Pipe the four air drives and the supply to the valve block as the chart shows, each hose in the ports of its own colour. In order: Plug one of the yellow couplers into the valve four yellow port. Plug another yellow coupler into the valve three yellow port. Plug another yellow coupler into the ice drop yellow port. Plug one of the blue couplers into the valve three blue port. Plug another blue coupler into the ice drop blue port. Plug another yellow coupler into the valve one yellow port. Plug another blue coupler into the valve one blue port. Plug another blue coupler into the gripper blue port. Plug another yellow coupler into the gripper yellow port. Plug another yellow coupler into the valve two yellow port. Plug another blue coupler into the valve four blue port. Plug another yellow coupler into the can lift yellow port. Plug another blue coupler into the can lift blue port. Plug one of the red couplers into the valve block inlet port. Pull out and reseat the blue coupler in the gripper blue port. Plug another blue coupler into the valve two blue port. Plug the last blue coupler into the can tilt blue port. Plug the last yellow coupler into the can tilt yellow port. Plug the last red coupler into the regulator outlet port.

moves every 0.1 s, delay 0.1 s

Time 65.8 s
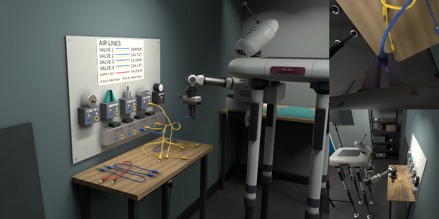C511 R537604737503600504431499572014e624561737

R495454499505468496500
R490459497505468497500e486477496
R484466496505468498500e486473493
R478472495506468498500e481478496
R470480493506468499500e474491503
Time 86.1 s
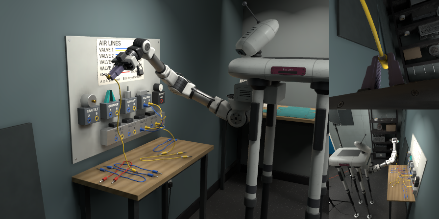C511 R437532594445556438576501434014e513552689

R499501501
hold
hold
hold
hold
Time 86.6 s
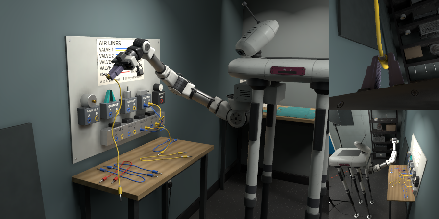C511 R436533595445556438575500434014e513552690

hold
hold
hold
hold
R500492501500501500500
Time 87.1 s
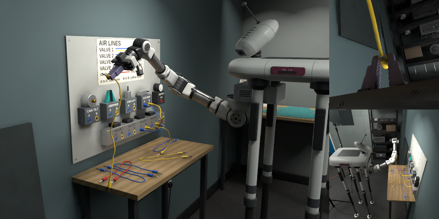C511 R436533595445556438575500434014e513552690

R499482501499503501500e499494492
R498465502498507502500e496493483
R497454505497511503500e494493476
R501452515497515503500e499489482
R508459528498519503500e504490495
